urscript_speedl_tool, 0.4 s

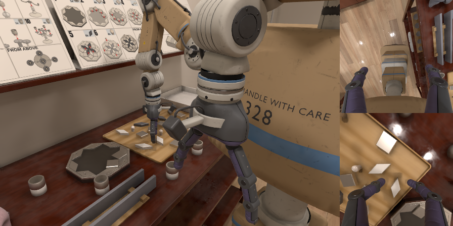R -57 451 799, 2 100 2, -3 2 -100, 50, tips 0 -34 146, 0 33 146. L 67 245 280, 0 100 0, -64 0 77, 126, tips 0 75 146, 0 -74 147. Base. Camera 1276, 0 40 92, 100 -1 0

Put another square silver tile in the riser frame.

speedl(in_tool([0.108, -0.029, 0.021, -0.01, -0.03, 0.69]), a=5) # right
rq_move(154) # right
set_thumb([0.000, 0.000, 0.000]) # right
set_index([0.000, 0.000, 0.000]) # right
speedl(in_tool([0.000, 0.000, 0.000, 0.00, 0.00, 0.00]), a=5) # left
rq_move(0) # left
set_thumb([0.000, 0.000, 0.000]) # left
set_index([0.000, 0.000, 0.000]) # left
set_base([0.000, 0.000, 0.000])
